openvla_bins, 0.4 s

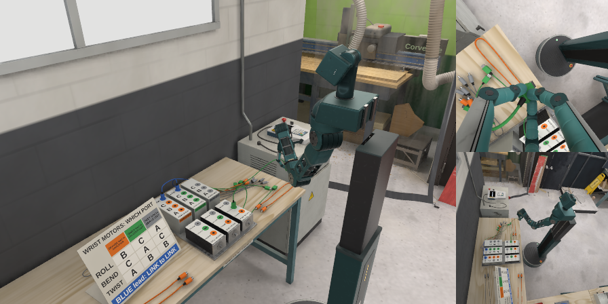R 329 72 1911, 16 92 36, -27 39 -88, 10, tips 0 -19 151, -1 0 150, -17 10 151. Base. Camera 1252, -2 -88 -48

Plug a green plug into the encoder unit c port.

111 89 125 149 110 149 0 128 128 128 128 128 128 128 128 128 128 128 128
